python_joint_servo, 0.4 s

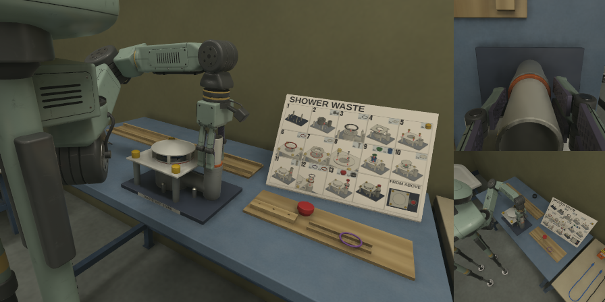R joints -47 109 63 132 58 96 -1, 502 -134 980, 0 -1 -100, -100 0 0, 52. Torso joints 619. Base. Camera -25 -473 1252, 81 46 -37, 52 -85 7
arm.servo_j([-0.815, 1.894, 1.097, 2.297, 1.018, 1.679, -0.025])
arm.gripper.move(0.052)
torso.move(0.619)
base.move(0.000, 0.000, 0.000)

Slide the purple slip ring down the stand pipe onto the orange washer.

arm.servo_j([-0.815, 1.897, 1.089, 2.292, 1.011, 1.683, -0.023])
arm.gripper.move(0.058)
